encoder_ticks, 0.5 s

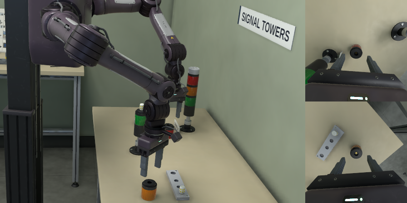R joints 93 66 -123 105 -60 -6 -19, 409 -342 869, 0 0 -100, -56 -83 0, 68. L joints 95 27 -127 92 -54 3 -90, 481 149 862, 0 0 -100, -90 -44 0, 68. Torso joints 798. Base. Camera 382 -1548 1538, 1 94 -34, 100 2 8
3111,2800,647,3241,1361,1981,1830,68,3129,2355,598,3091,1430,2086,1029,68,798,0,0,2048

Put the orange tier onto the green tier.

3099,2796,643,3230,1376,1975,1821,68,3129,2355,598,3091,1430,2086,1029,68,798,0,0,2048
